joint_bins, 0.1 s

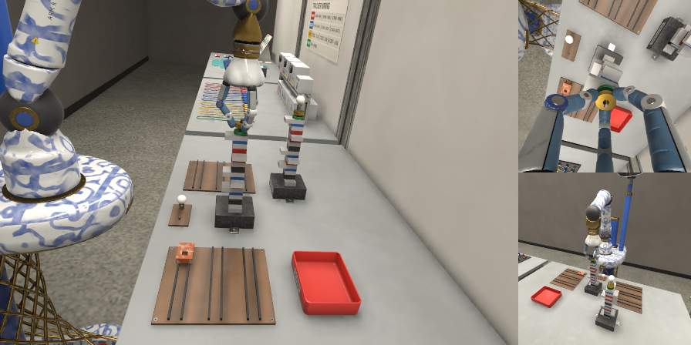R joints -13 14 -5 97 1 69 14, 485 66 267, 0 0 -100, 100 -10 0, 23, tips 0 -18 146, 18 10 146, -17 10 147. Torso joints 581. Base. Camera 441 -706 513, 12 89 -43, 99 -8 10

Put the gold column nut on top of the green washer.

123 128 123 128 129 128 172 14 128 128 128 128 128 128 128 128 128 128 128 128 128
